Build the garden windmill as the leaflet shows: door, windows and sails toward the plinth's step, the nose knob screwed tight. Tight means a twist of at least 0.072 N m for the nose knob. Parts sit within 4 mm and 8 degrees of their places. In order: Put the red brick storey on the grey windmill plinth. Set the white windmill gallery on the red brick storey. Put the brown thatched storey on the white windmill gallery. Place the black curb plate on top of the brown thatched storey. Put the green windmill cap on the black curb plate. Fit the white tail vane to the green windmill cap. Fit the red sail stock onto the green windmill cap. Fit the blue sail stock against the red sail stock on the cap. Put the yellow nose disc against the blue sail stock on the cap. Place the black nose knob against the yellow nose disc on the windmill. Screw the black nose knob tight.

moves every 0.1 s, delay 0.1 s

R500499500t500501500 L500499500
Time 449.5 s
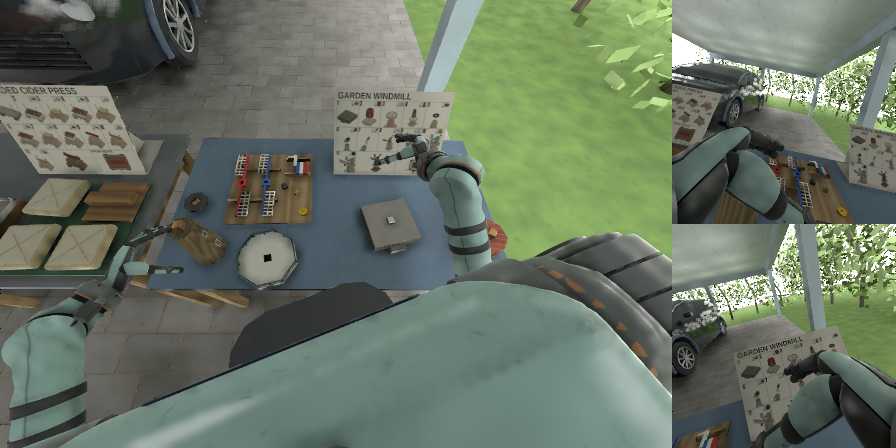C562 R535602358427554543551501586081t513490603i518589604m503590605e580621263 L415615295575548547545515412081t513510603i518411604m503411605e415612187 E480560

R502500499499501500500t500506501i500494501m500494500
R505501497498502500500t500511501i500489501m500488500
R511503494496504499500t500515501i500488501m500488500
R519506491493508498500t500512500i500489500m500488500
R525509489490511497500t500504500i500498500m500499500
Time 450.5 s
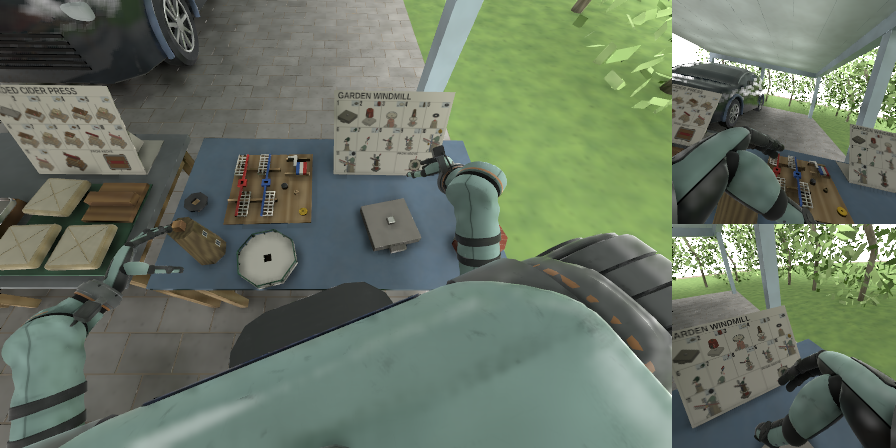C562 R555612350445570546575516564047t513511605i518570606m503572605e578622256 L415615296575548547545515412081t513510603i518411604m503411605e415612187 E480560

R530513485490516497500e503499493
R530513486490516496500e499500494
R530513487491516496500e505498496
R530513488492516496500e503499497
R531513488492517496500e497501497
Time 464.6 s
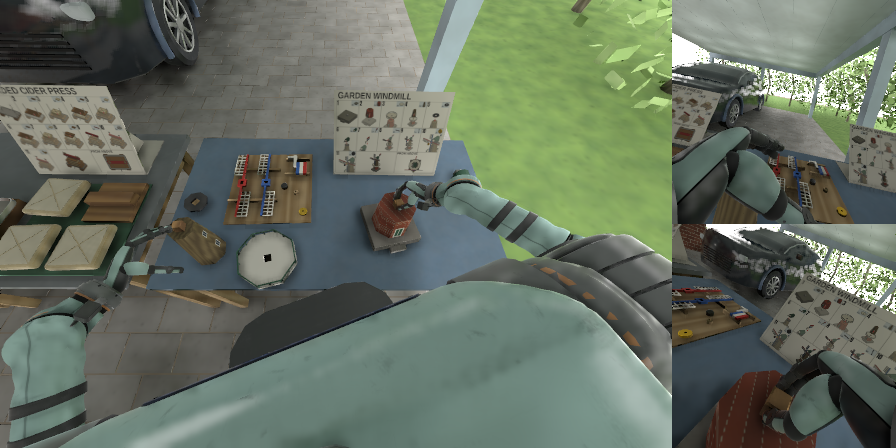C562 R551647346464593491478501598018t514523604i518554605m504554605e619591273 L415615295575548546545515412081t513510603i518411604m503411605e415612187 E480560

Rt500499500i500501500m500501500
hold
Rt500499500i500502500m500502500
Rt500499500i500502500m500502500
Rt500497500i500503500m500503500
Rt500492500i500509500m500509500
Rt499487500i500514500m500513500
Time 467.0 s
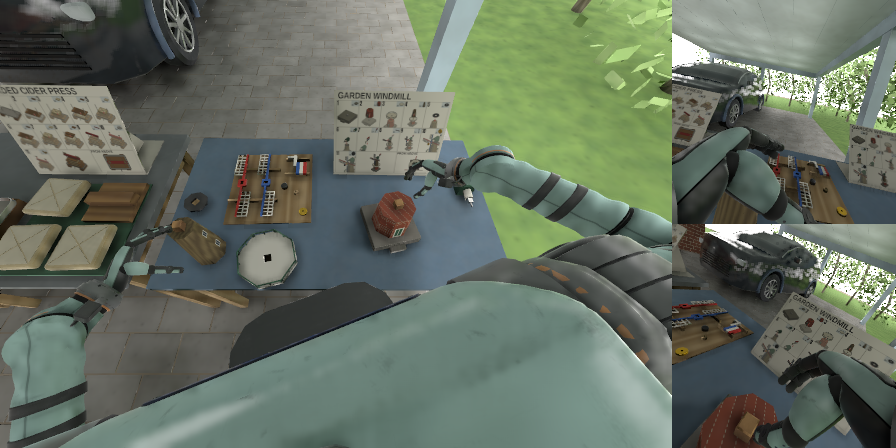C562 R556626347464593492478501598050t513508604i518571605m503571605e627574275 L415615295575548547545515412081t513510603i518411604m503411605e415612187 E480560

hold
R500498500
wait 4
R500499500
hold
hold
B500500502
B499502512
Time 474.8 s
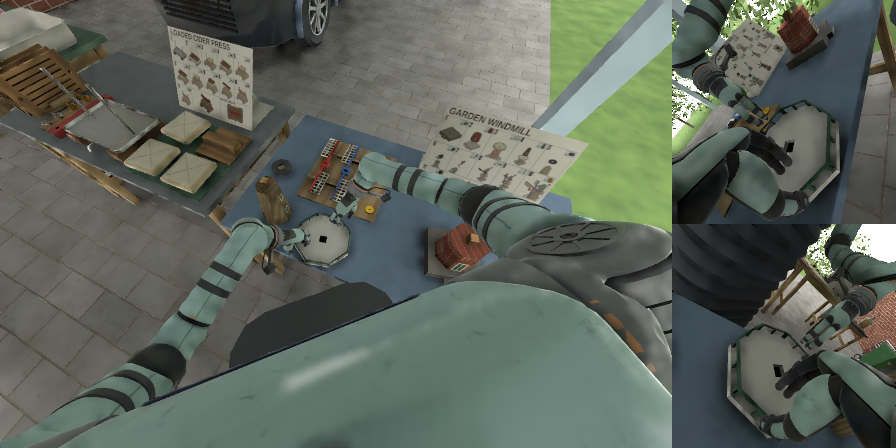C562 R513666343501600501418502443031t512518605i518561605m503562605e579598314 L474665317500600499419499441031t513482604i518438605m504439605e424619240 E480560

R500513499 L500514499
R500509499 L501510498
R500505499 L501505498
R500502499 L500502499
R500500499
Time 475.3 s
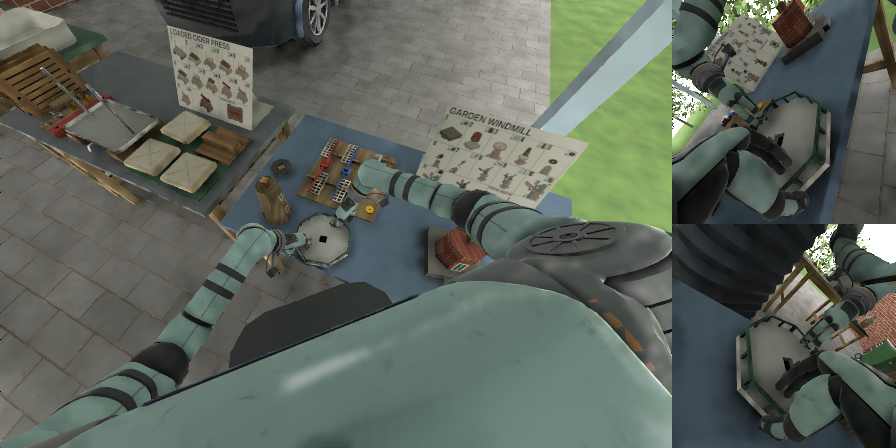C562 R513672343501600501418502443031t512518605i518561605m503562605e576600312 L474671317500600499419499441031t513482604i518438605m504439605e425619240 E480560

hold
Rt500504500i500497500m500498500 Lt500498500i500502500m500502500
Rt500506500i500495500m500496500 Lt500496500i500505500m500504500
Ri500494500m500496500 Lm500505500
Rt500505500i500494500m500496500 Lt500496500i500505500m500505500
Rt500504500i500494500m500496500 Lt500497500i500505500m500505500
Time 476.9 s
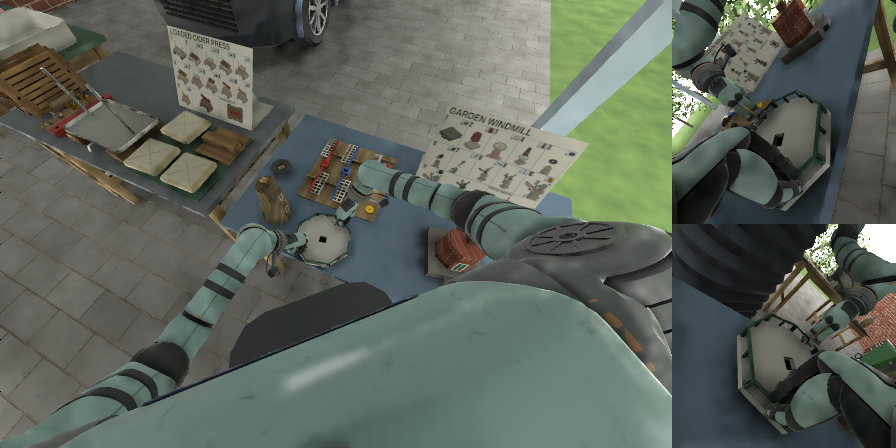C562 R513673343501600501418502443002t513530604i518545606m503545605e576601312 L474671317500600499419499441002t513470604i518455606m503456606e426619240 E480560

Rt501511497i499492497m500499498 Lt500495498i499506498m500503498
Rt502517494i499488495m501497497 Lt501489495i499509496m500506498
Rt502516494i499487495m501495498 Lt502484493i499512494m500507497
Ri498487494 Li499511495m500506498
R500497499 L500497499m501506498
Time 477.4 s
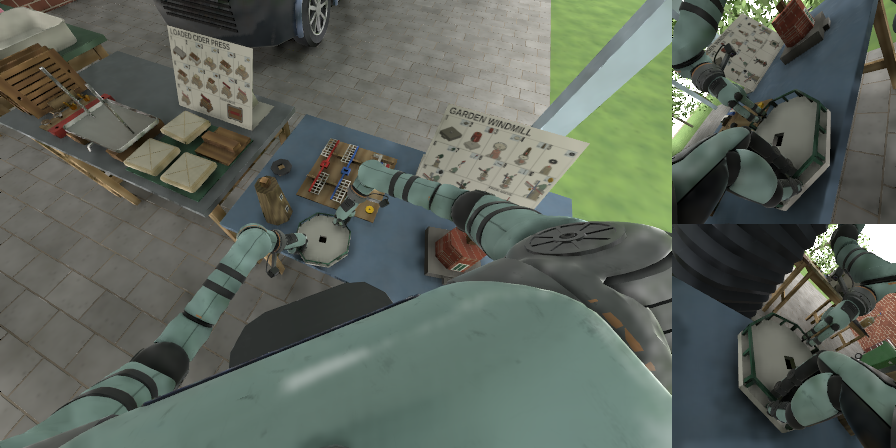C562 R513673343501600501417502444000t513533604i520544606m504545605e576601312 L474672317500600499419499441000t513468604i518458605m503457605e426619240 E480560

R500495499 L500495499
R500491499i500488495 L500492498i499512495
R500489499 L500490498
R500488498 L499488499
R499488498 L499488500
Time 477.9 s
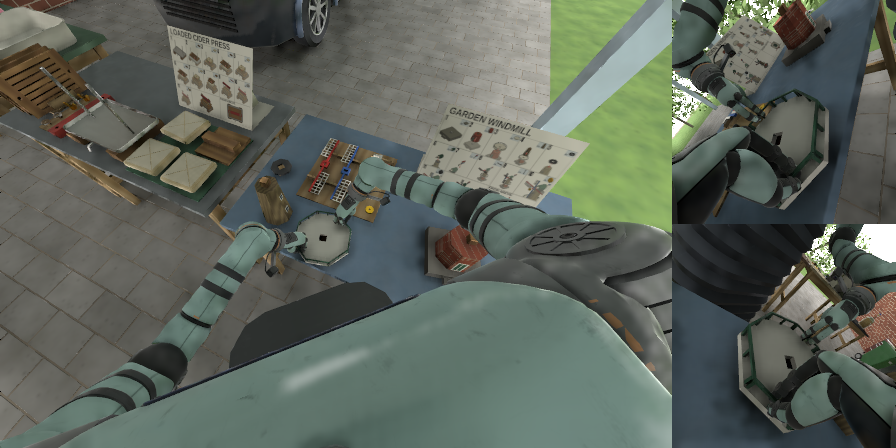C562 R513669343502600501417502444000t512533604i519543606m504545605e578600313 L474668317500600499419499441000t513467604i521458605m504458605e425619240 E480560

R499491499 L500491499
R499494499 L500494499
L500496499
hold
hold
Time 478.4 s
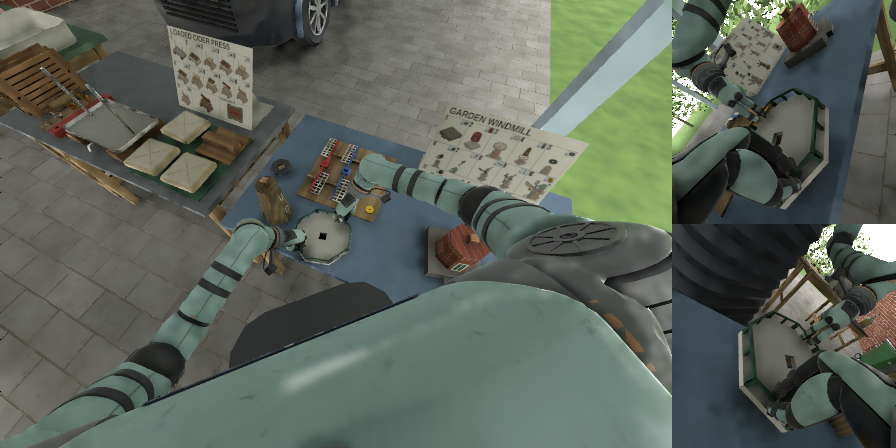C562 R513666343502600501417502444000t513533604i519543606m504545605e579598313 L474665317500600499419499441000t513468604i522458605m504459605e424618240 E480560

hold
R500494499 L500494499
R500488499 L500489499
R499480499 L500479499
R499472499 L500470498t502486495i495512495m500505497
R500463499 L501463498e495496506
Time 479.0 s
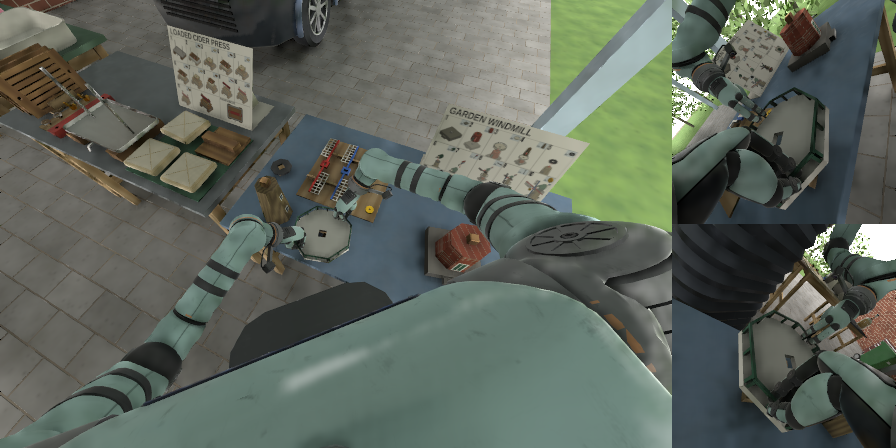C562 R513660343501600501417502444000t513533604i519543606m504545605e581596314 L474659317499600499419499441000t513468604i521459605m504459605e423618241 E480560

R501457500 L500458499e495495509
R501456499 L500456499t503485494i499511495m500504498
R500458498 L500457499
R500462499 L500462499
R499467500 L500468499
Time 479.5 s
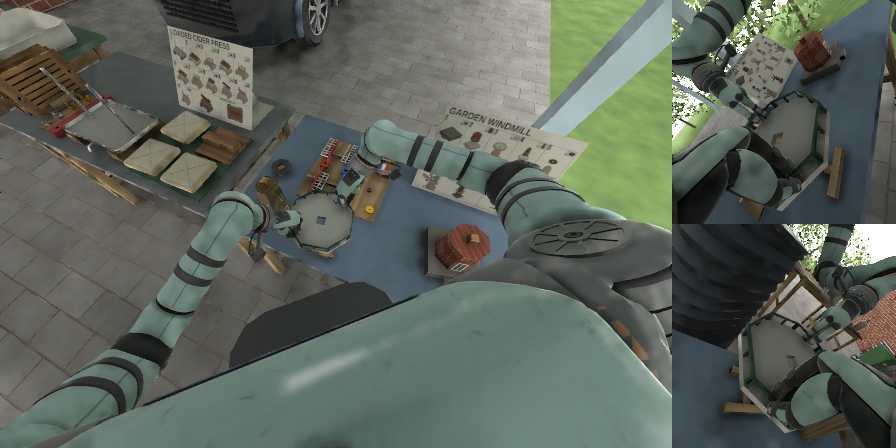C562 R513638343502600502417502444000t513533604i519543606m504544605e588586319 L474636317499600499419499441000t513468604i519459605m504460604e418615246 E480560

R499476499t503515494m500497498 L500477499
R499485499 L500485499
L500492500
hold
R499498498 L500498499
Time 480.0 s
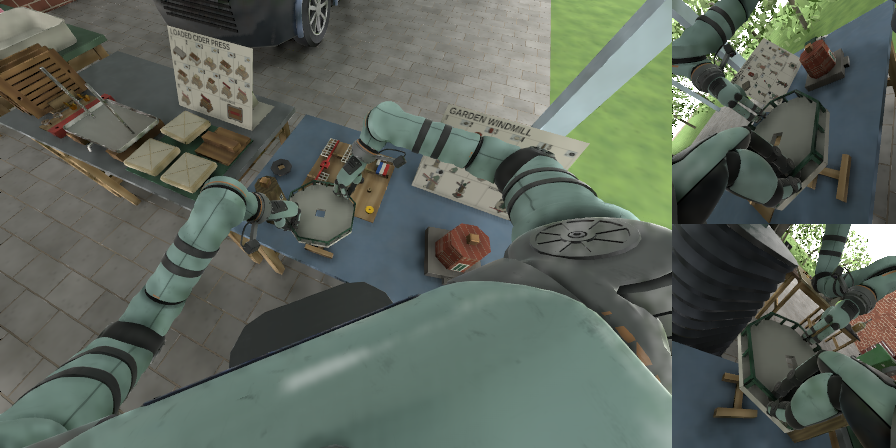C562 R513629343502600501417502444000t513533604i519543606m504544604e590580321 L474628317499600499419499441000t514468604i519459605m504460604e416611251 E480560

hold
B500500499
B497497489
B492493472
R502498498500500501500i497488494m500498499 B488490458
B486488454
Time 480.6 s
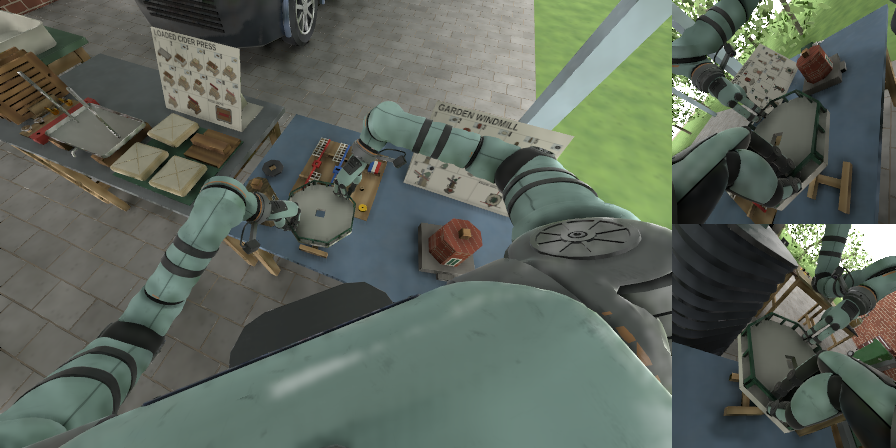C562 R514629343502600501417502444000t513533604i519543606m504544604e589580322 L475628316500600498419499441000t514468604i519459605m504460604e416611249 E480560

B488489460
B493494475
Rt500509497i502494498 B497496487
Rt500510496i502494498 B497493481
B495488465
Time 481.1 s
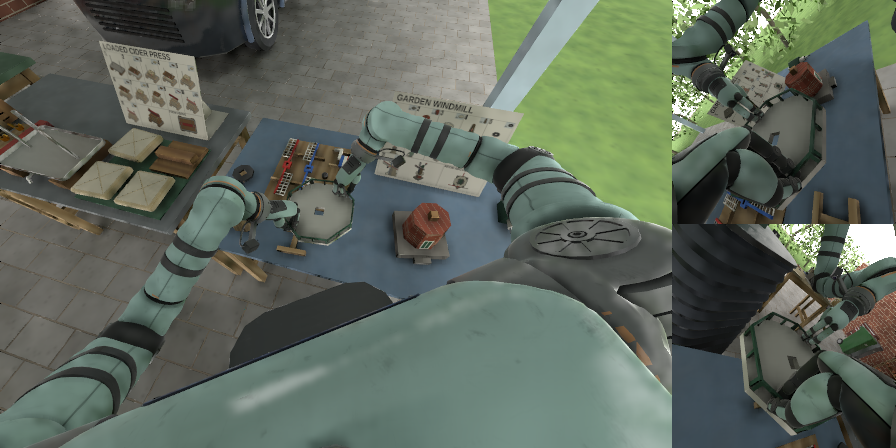C562 R512629344501600501418501443000t515535603i516540604m504544604e588581323 L474628317500600499419499441000t514468604i519459605m504460604e414611251 E480560

Li497512495 B494483451
Rt500508497i499495498m500499500 B492480445
B492480446
Rt500509497m500500501 Li499511495 B494484456
B496490472
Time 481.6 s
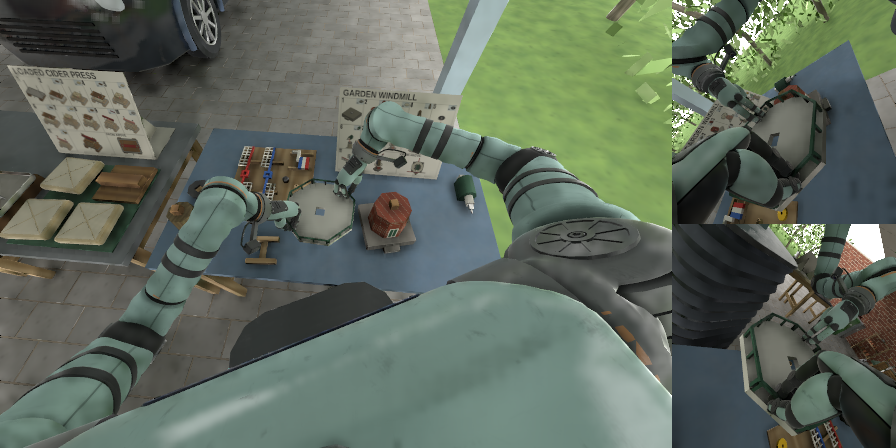C562 R512629343500600501417501444000t514535604i518541605m504545605e586580322 L474628316499600499419498441000t513468604i517458605m504460604e412611249 E480560

Ri499493497m500499500 B498495486
B499494484
Li500509496m500502498 B499489470
B498483457
B497481454
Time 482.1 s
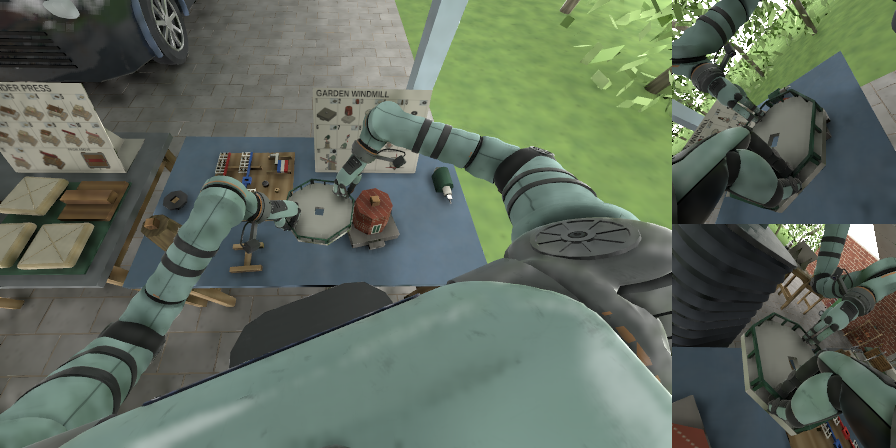C562 R514629344502600501418502444000t514535604i517541605m504545605e590580323 L476628317500600499419500441000t515466603i516460605m503461603e417611250 E480560

Lt498488495i500508496m500502499 B497485463
B499492480
B501495487
Rt501511496i499492497 B502491478
Rt501510496i499493497 Lt497489496 B504484462
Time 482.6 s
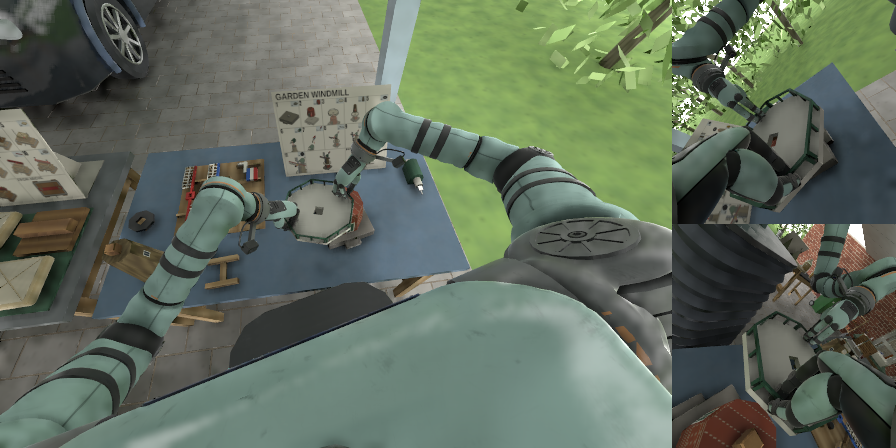C562 R512629343501600501417501444000t513535604i517541605m504545605e588580322 L474628317500600499419499441000t515464603i515460604m503462603e414611250 E480560

B506478449
B506475444
B505477447
B504482458
Lt496488495i502510496m501503499 B503488473
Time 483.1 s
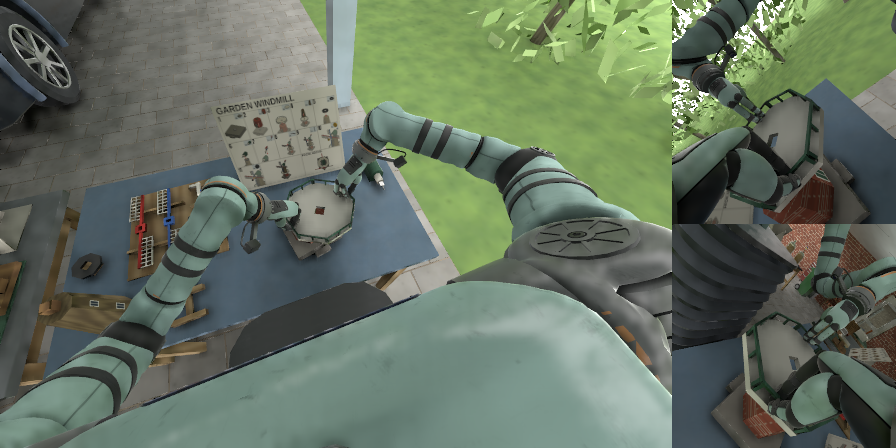C563 R512630343500600500417500444000t513535604i517541605m504545605e585580320 L474628316499600498419498441000t515465603i514460604m503461603e412611247 E480560

Rt501512496i500492497m500498499
Rt501511496
hold
Rt501510496i500493497
hold
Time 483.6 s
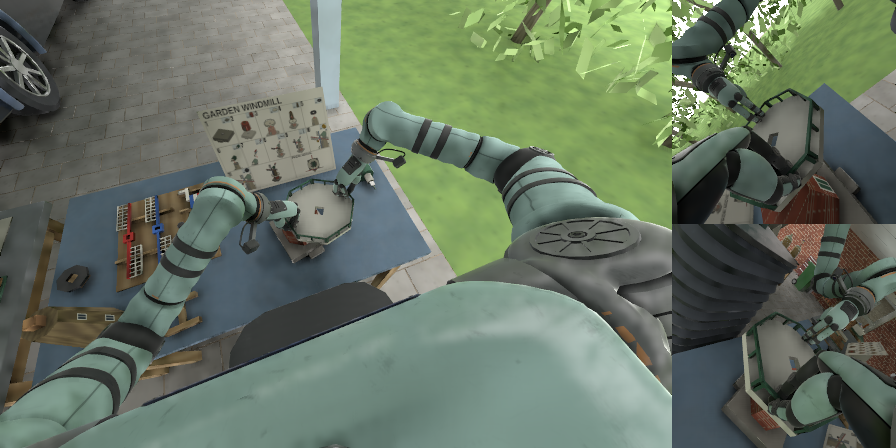C562 R513629343501600501418501443000t513535604i517541605m504545605e591580322 L475628317500600499419499441000t515465603i517459605m504462604e416611251 E480560

hold
Rt501511496i499493497
Lt494488495m500502499
Rm500499500
hold
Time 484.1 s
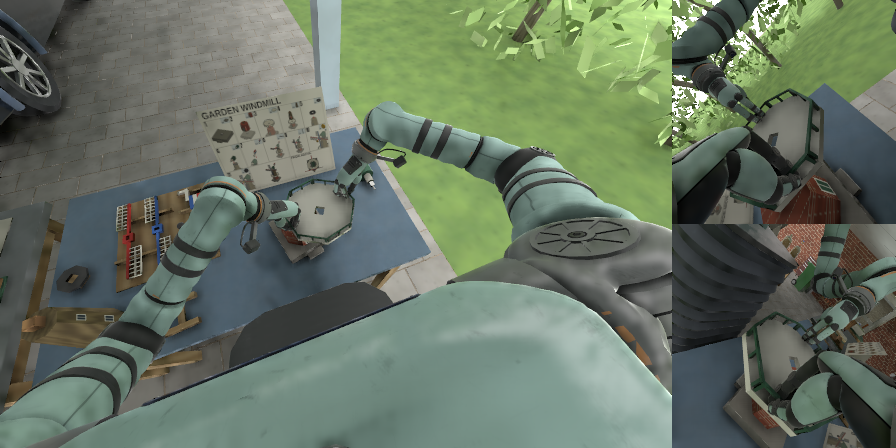C562 R513629343501600501417501444000t513535604i517541605m504545605e590580321 L474628317500600499419499441000t515465603i517459605m504462604e416611251 E480560

Rt502511496
R500498499500502500500 L498498501500502500500
R498498498500505500500 L495498504500504500500
R496499496501507500500t501510496m500498499 L490498507501507500500
R494498495501510500500 L486498510501510499500
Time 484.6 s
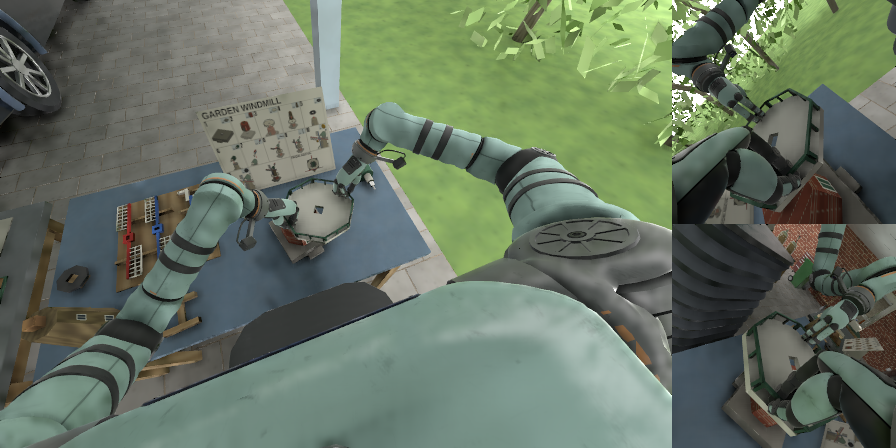C562 R512629343501600501415501448000t513535604i517541605m504545605e590580321 L473628318500600499417499444000t515465603i517459605m503462604e415610252 E480560

R492497495501512499500 L484499513501513499500
R491497495501514499500t502511496m500499500 L483499515501514500500
R491498495501515500500t502512496i499492497 L483499515501514500500
R491498494501514500500t502514495 L484498515501514500500
R491498494501514500500t502511496i500493497 L485498515501515500500t493487494m501503498
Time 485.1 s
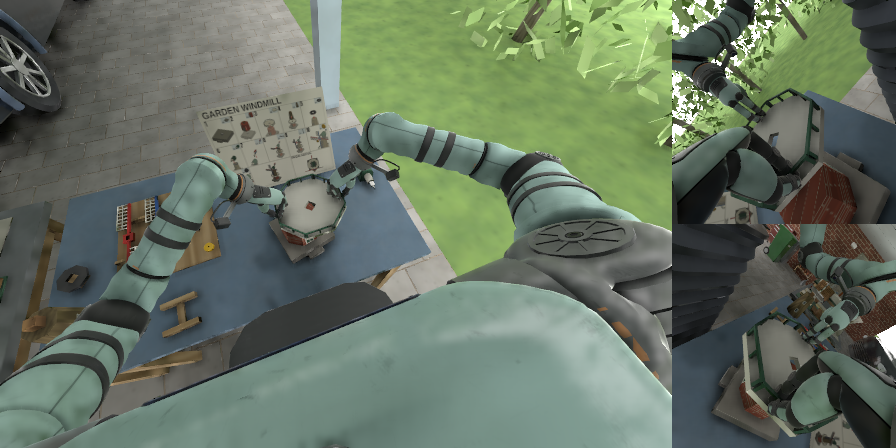C562 R508629340502600502404503471000t513534604i517541605m504545605e593581319 L464628327501600500406501467000t515465603i517459605m503462604e411604258 E480560

R490498494501514500500i500492497 L485499514501515499500
R489498494501514500500t502512496 L485499514501514500500
R488499494501514500500t502514494i499491496m500498499 L486500515501514500500i499511495m500502499
R489501494501514500500t502516494i499490496 L488502514502514500500
R489504493501514500500t502515494 L489503514502514500500
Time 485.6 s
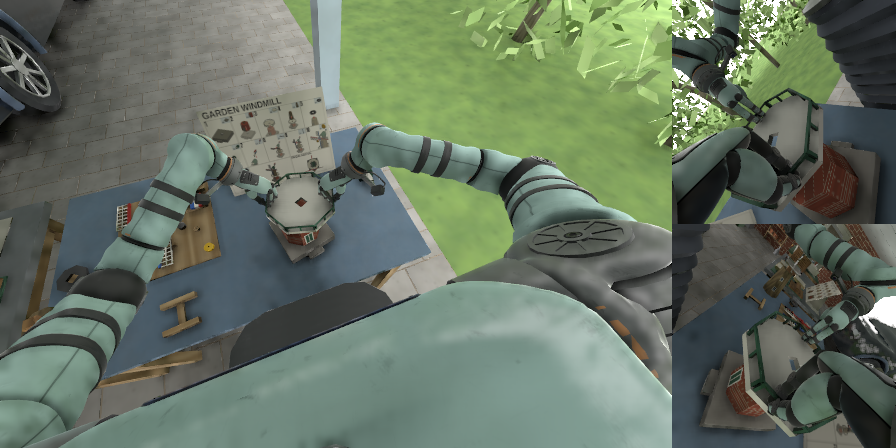C562 R502629337503600503400503498000t513535604i519540605m504544605e592583318 L456629336502600501400502495000t515465603i517459605m504462604e411597268 E480560

R490507493501513500500t502511496i497493497m500499500 L491506513501513500500
R492509493501512500500t502513495 L493508511501511501500
R493509494501509500500t502515494i496492496m500498500 L495508509501509501500
R495507496501506500500i498490495 L498507505501506500500
R497505497 L499505501501503500500
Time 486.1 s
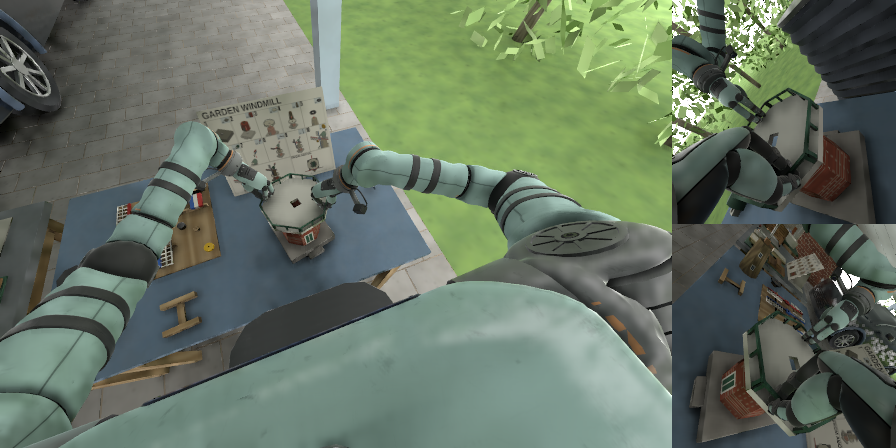C562 R497634334504600503402503520000t513535604i518540605m503544606e589589315 L451634343503600502401502517000t515465603i518459605m504461604e417590277 E480560

R498503498m500498499 L500503499
R499501499500500499500t502514495
Rt502515494m500498499
Rt502516494i502490496
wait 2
R500500498501501500500t503516493 L500499498501501501500
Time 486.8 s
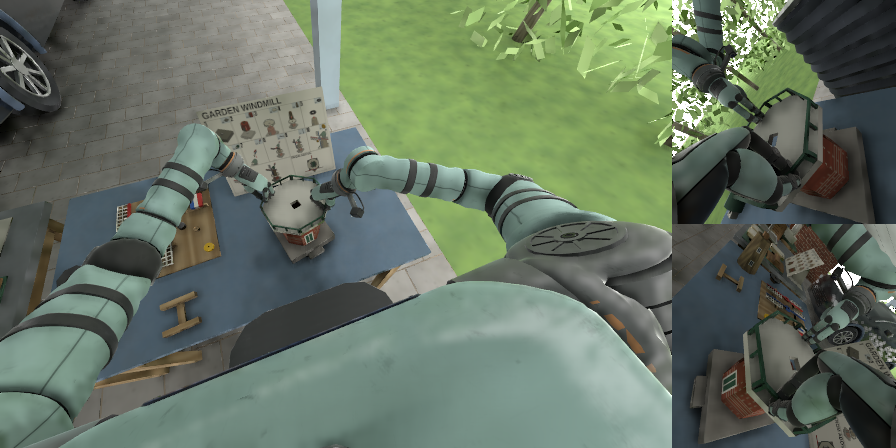C562 R497636334505600503402504521000t511534604i515540605m503544605e588591315 L451636343503600503402502518000t515465603i518459605m504461604e419590278 E480560

R499502497502501501500 L500501498502501501500
R499503496502501501500t503512495i502492497 L500501498502501500500
R499503496502501500500m500499500 L500501497502501500500
R498503496502501500500i501493497 L500502496502501501500
R499504497t502512496i499493497 L500502497
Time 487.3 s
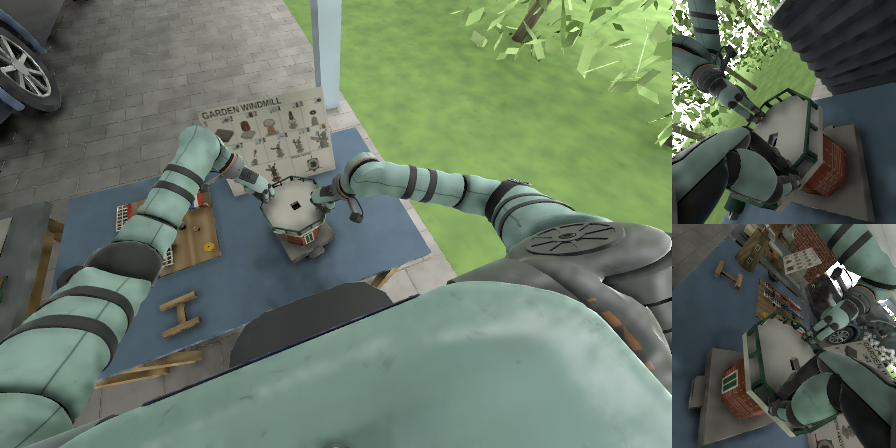C562 R497638333504600506403502523000t512534604i518540605m503544605e588593313 L451637343502600506402500520000t515465603i518459605m504461604e418591277 E480560

R499504497501500500500i498493497 L500503498501501500500
R499504498t502513495 L500503498
R500503498501501500500 L500503498
R500503499t502513495 L501503499
R499504499 L500503499
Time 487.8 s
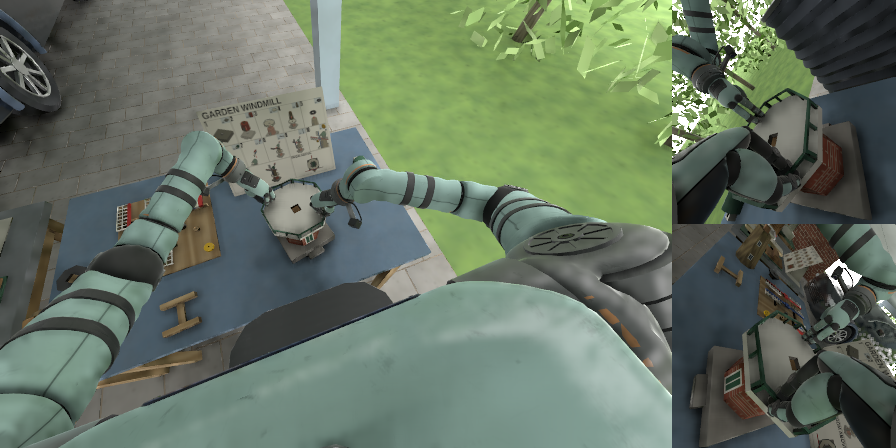C562 R496641332504600508403502524000t512533604i517539604m503543605e588596311 L451640343501600507402500521000t515465603i518459605m504461604e419592276 E480560

R499504499 L500503499
R500504499t502515495i500492497 L500504499
R500504499t502517494i499491496 L501504499
R499504499t502515495i499493497 L501503498
R499503499t502513495 L500503498
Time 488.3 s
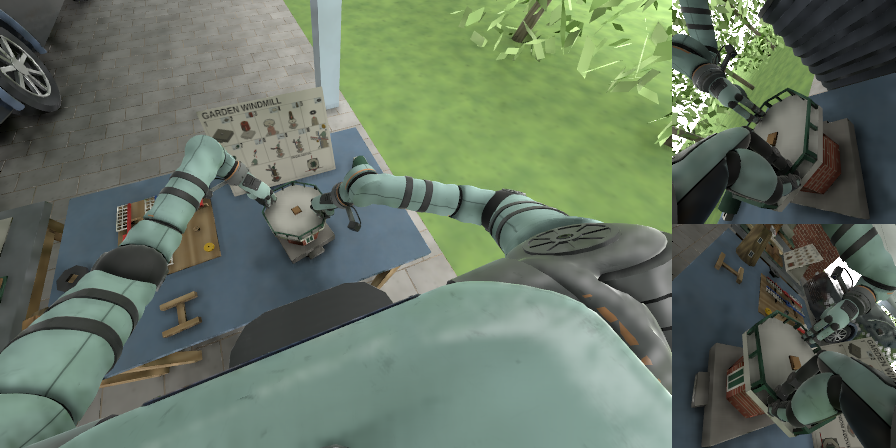C562 R496644332504600508403501525000t512534604i518539604m503544605e588597310 L451642343501600507402500521000t515465603i518459605m504461604e420593277 E480560

R499503498t503515494i501492496 L500504498
R500504498t503516493i500491496 L501504498
R500503499t503517493m500498499 L501503499
R500503499 L500504499
Ri498491496
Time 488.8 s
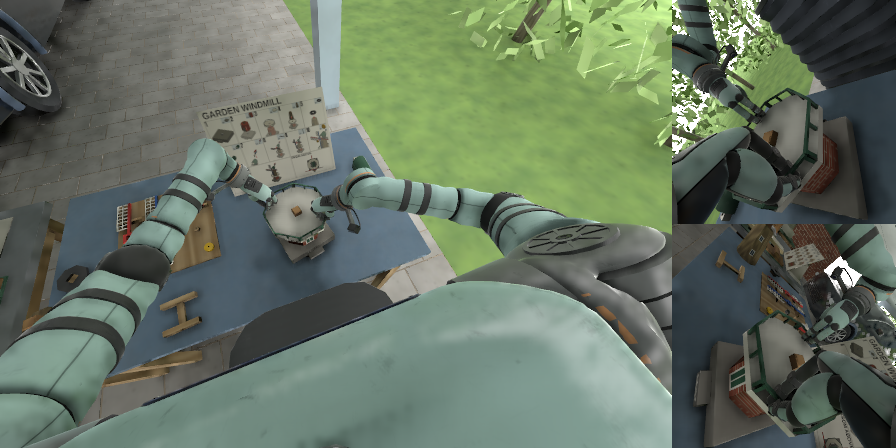C562 R496646332503600508403501525000t512534604i519539604m503544605e588598309 L451645343501600507402500521000t515465603i517460605m504462604e421593277 E480560

R500499500500500500500 L500499500500500500500
Rt503517493 L500499499
hold
hold
hold
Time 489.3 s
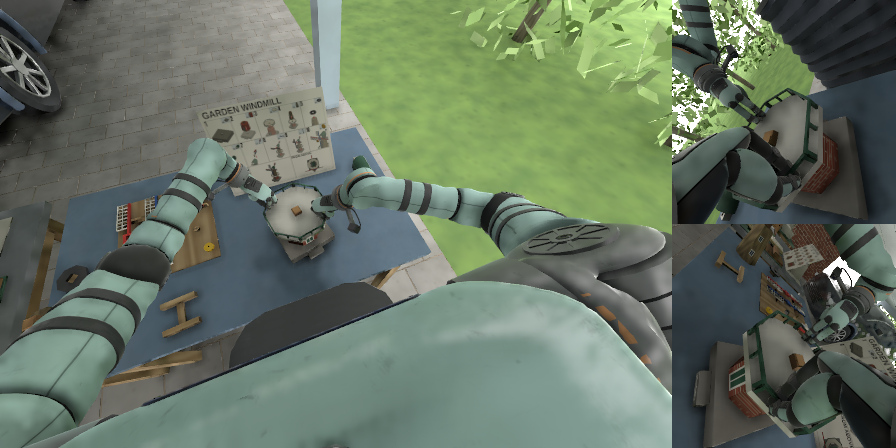C562 R496646332503600508403501525000t511534604i517539604m503543605e588598309 L451645343501600507402500521000t515465603i518459605m504462604e421593277 E480560

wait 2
E510500
E534500
E566500
E598500
E619500
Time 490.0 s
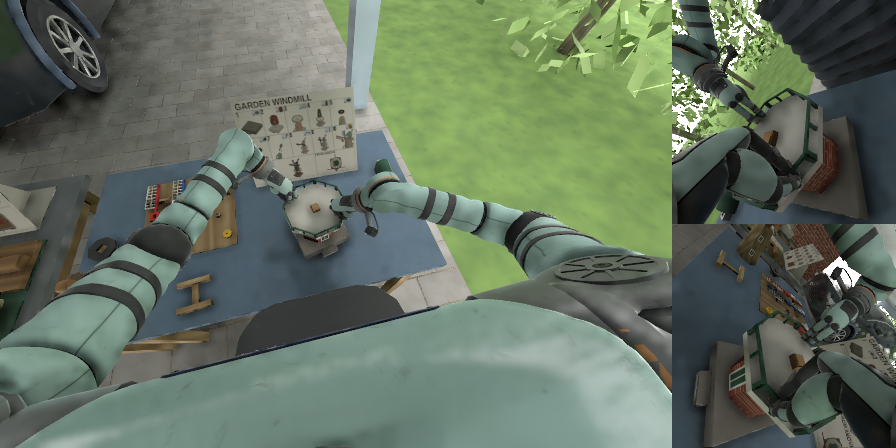C562 R513646332504600508409501541000t511534604i517539604m503544605e600598293 L471645350503600507407500537000t515465603i518459605m504462604e429593291 E490560

Rt503517493i499490495m501499500 E625500
E615500
E589500
Ri498491496m500498500 E554500
hold
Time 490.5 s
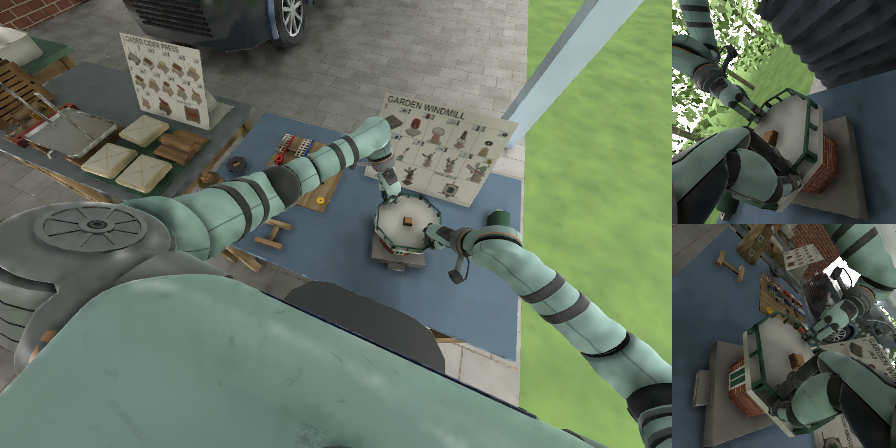C562 R566646308508600504449501586000t511534604i519538604m504544605e615598227 L542645348506600504445500584000t515465603i518459605m504462604e473593322 E525560

Rt503518493
Ri500489495m500499500
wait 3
Rt502514495i501491496 Lt496491496i499508497m500501500
Rt501505499i501497499 Lt498497499i500503499m500501500
Rt500499500i500501500m500501500 Lt500501500i500499500m500499500
Rt500499500m500502500 Li500499500m500498500
Rt500499499i499502500m500503500 L498500499t499501500i500496501m500497500
Rt501499499i499506501m500503500 Lt499501499i500496500m500496500
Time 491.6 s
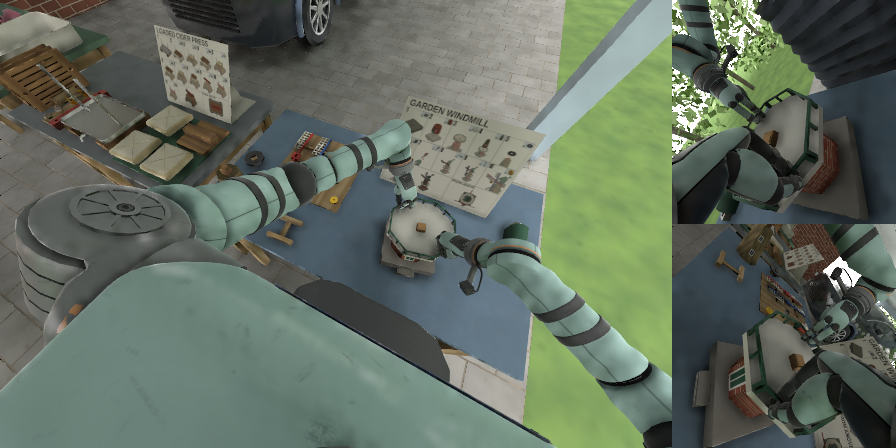C562 R570646305508600503453501589000t510531605i515540605m503544605e614598221 L548645345506600504450500586000t516468604i518458605m504462603e478593324 E528560

Rt501496499i499509500m500507500 Lt498505500i500491499m500492501
Rt502490500i500519500m500510500 Lt497514500i500483499m500481502
Rt502485500i501524498m500515500 Lt497522500i501475497m500477501
Ri502524497m500513500 Lt498515500i500476496m500485500
Ri503522496 Lt499506500i500480496m500491500
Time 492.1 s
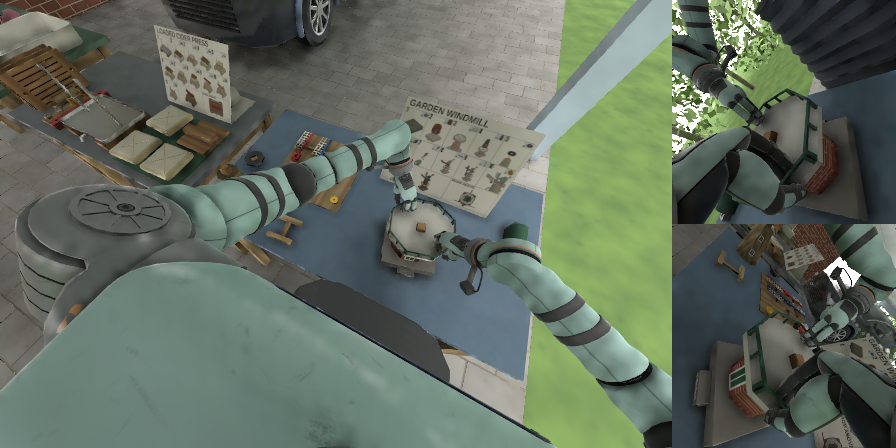C562 R570646305508600503453501589018t512523604i515553604m503554605e614598221 L548645345506600504450500587021t513479604i518446604m504445605e478593324 E528560

Ri503509500m500506500 L499498499501500500500t500499500i500494500
Ri502498503m500504501 L499498499i500504503m500497501
Ri500492504m500503501 Li500508504
L499498499
R499496499i500494501 L499495499
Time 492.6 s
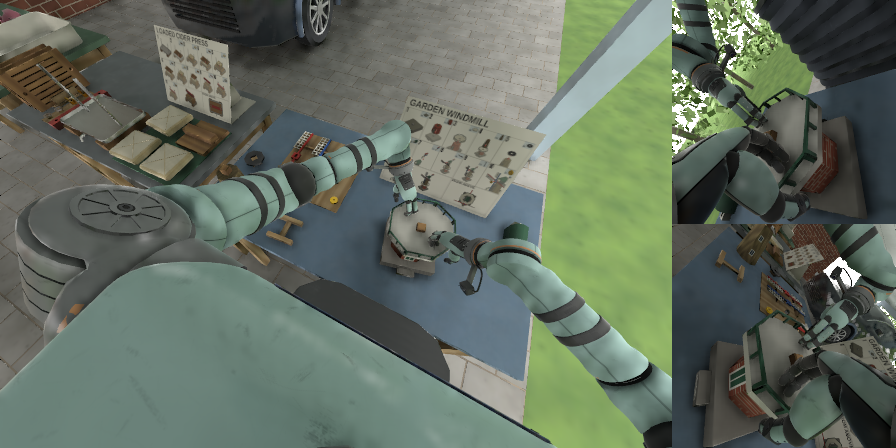C562 R570646305508600503453501589038t512515604i518569604m503563605e614598221 L548645345506600505450499587038t513485604i518432603m504437605e478593324 E528560

R500492499m500499500 L498490500i500503501m500501500
R502484500i500498500 L496483500
R504478500501501501500 L491478500500499500500t500504500i500496500m500497500
R511476500502504503500i500501500 L481478502501497499500t500508500i500492500m500492500
R518478500503507505500 L471481504502496499500
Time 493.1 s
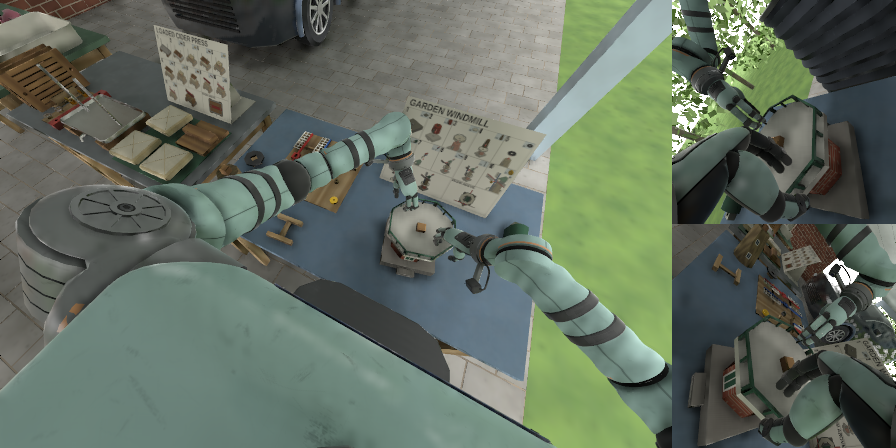C562 R570641305508600504454500589036t512515604i518562605m503564605e616595221 L546640345506600505450499586036t513485604i518437606m504437605e474593325 E528560

R526484501505509506500 L460487506502495499500i500495500
R533490502507511507500 L453492508502493499500
R538495502507512507500 L450495509502493499500
R540499501507512508500 L449496509502493498500
R542503500507512509500 L449496509502492498500
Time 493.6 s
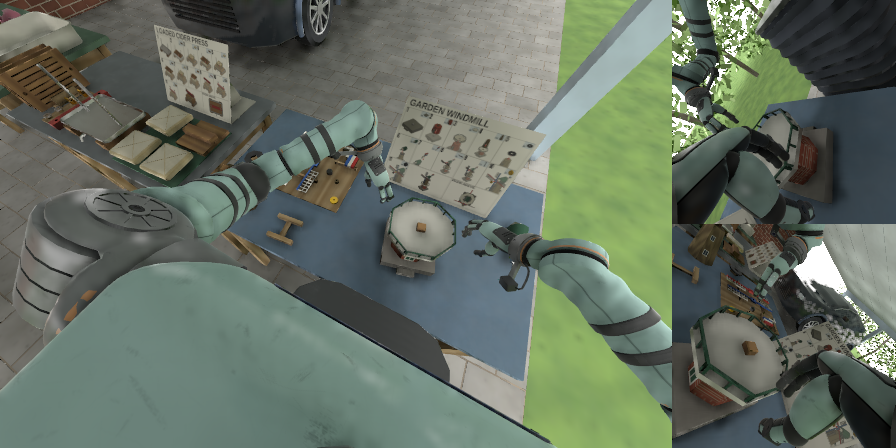C562 R586633306497599513472486595036t512515604i518563605m503564605e621590211 L524632349507599511440496580051t513493604i518429605m504429605e449597327 E528560

R543507498507512509500 L449497508502493499500e457502488
R541510495507512509500 L450497508502493499500e460501485
R538512492506512509500 L451496509503493499500
R531513490505511508500 L451497509503493498500
R524513490504509506500 L451497508502492498500
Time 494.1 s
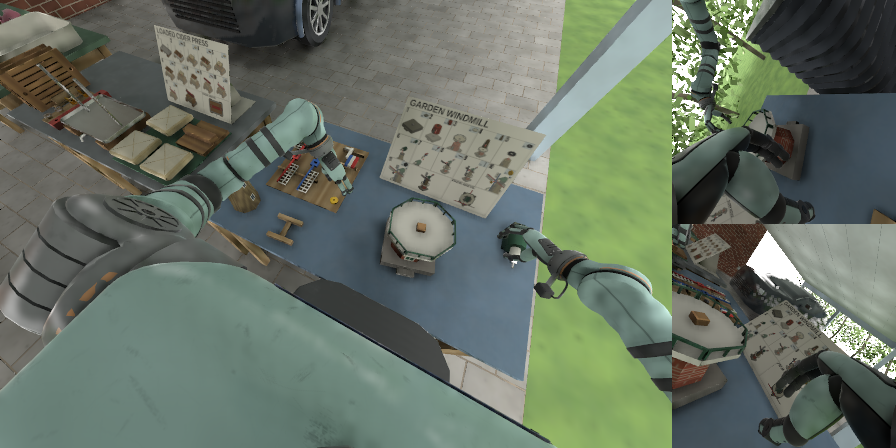C562 R608638306483595527498472596036t512515604i518563605m503564605e622587201 L496631354509598518429494570052t513493604i518429605m504429605e424597319 E528560

R516510491502506504500 L450496509502493498500e467495480
R509506494501503503500 L450496509503493498500e470495480
R504503497501502501500 L449496509503493498500e471493479
L449496508503493499500e474493479
L450496508503493499500
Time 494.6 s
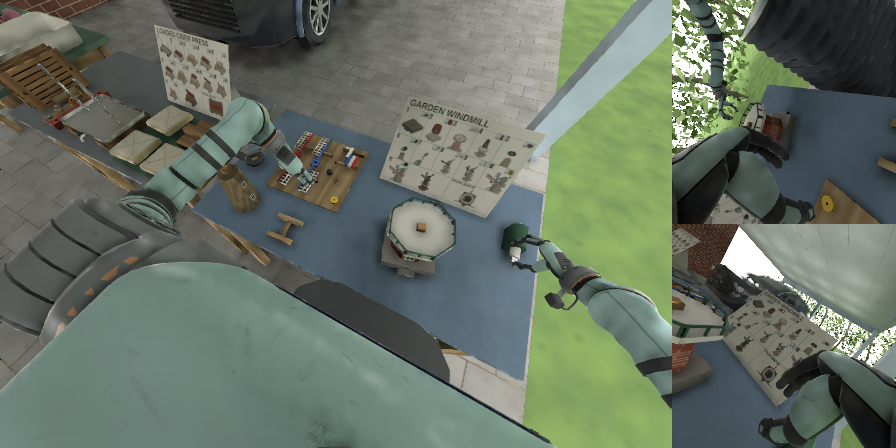C562 R616643303479592533510468594036t512515604i518563605m503564605e621586198 L469629359511596524420495559052t513493604i518429605m504429605e405594308 E528560

L451497509502493498500
L451497509502492498500
L451497508503492498500
L451496508503493497500
L451496508503493497500e492497488
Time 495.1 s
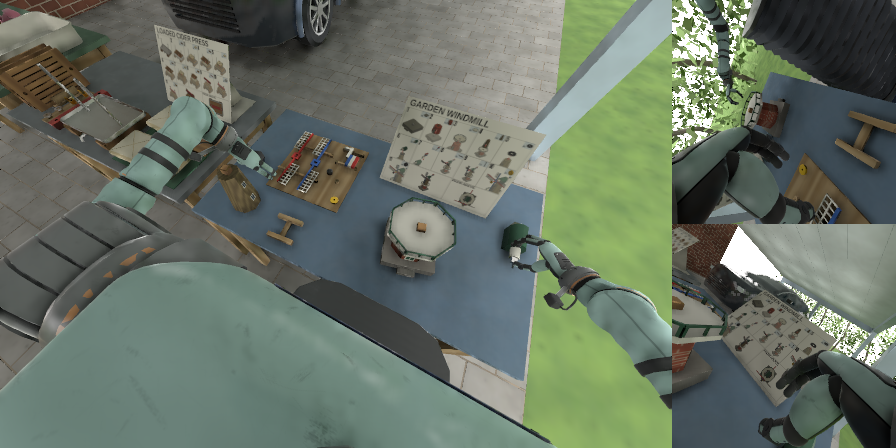C562 R616643303479592534510468594036t512515604i518563605m503564605e621587198 L441627364511595530412496547052t513493604i518429605m504429605e394590297 E528560

L451496508503493498500
L452496507503493498500
L457495507502494498500
L464496506502495499500
L475497504502496499500
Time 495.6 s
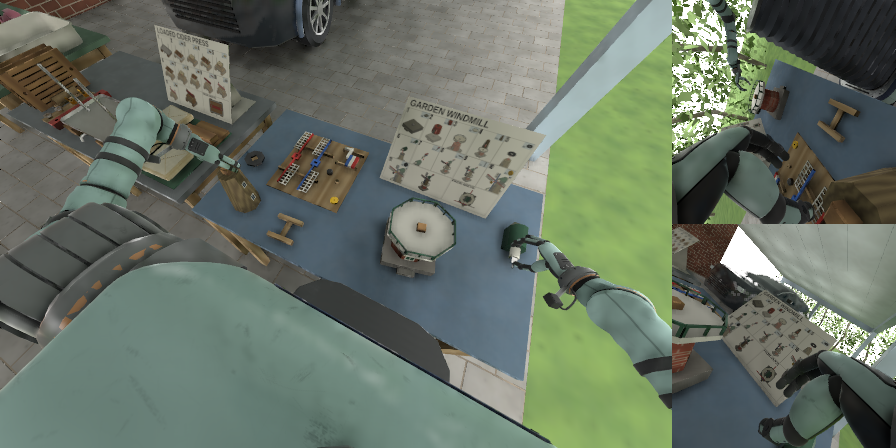C562 R617643303480592534510468594036t512515604i518563605m503564605e622587198 L415626369513592536406499535052t513493604i518429605m504429605e390586293 E528560

L486498501
L494498500
L499498500500499501500
hold
hold
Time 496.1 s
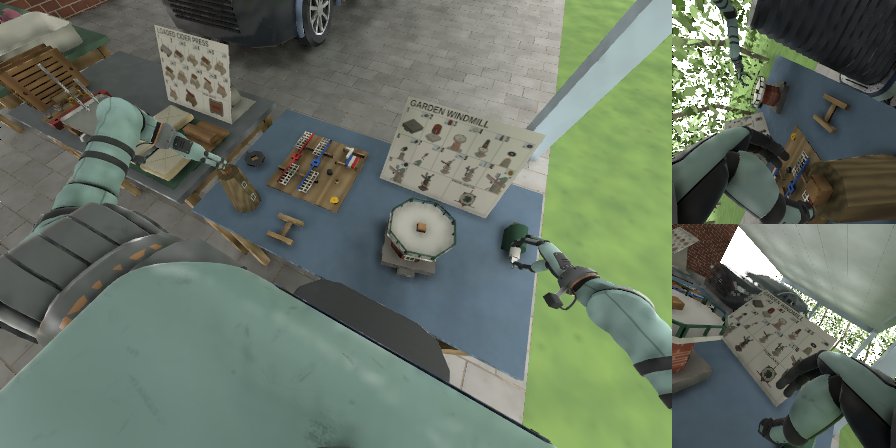C562 R617643303480592534510468594036t512515604i518563605m503564605e622587198 L407625370513591538405500532052t513493604i518429605m504429605e390585293 E528560

hold
hold
R500499498
L501498498
R501499498
hold
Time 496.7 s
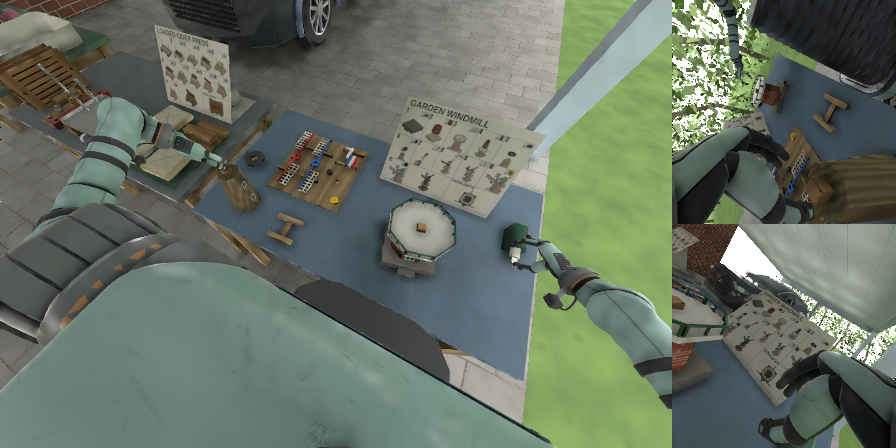C562 R617643302480592534510468594036t512515604i518563605m503564605e622587198 L407625370512592538405499531052t513493604i518429605m504429605e389585293 E528560

L500498499
hold
L500500500
L501504502
L502510505500500499500
L502517507
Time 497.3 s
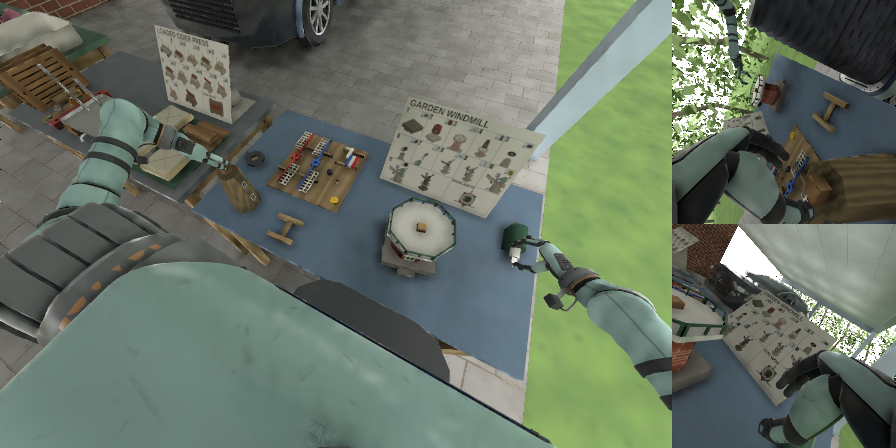C562 R617643302480592534510468594036t512515604i518563605m503564605e622587198 L407627371512591538405500531052t513493604i518429605m504429605e390586293 E528560

L503520508
L503519507500499500500
L502514505
L501507503
L501502501
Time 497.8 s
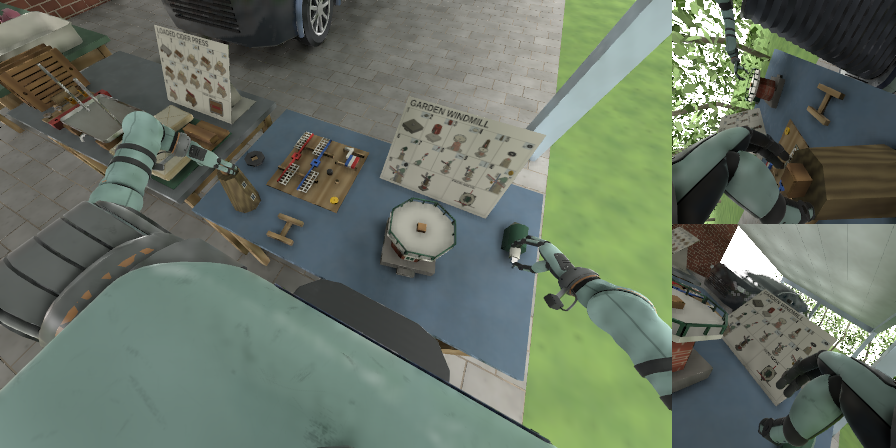C562 R617643302480592533510468594036t512515604i518563605m503564605e622587198 L409637375513592538405501531052t513493604i518429605m504429605e396590298 E528560

hold
hold
hold
Lt500493500i500504500m500505500
hold
Li500505500m500505500
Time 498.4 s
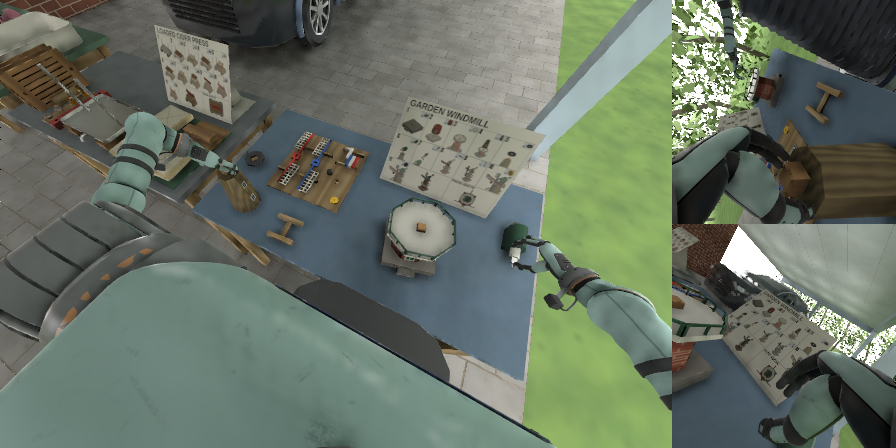C562 R617643302480592534510468594036t512515604i518563605m503564605e622587198 L409638376513592538405501530047t513490604i518430605m504431605e396591299 E528560

Lt500495500i500505500m500505500
Li500505500m500505500
Lt500497500i500505500m500505500
Lt500497500i500505500m500505500
Lt500497500i500506500m500505500
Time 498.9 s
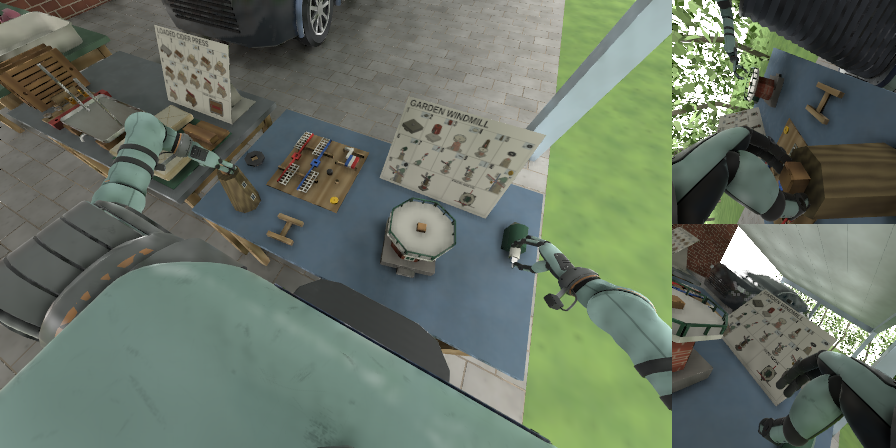C562 R617643302480592534510468594036t512515604i518563605m503564605e622587198 L409638376513592538405501530034t513484604i518438606m504438605e396591299 E528560

Lt500496500i500506500m500505500
Li500506500m500505500
Lt500496500i500506500m500505500
Li500501500m499500500
Lt500496501m500499500
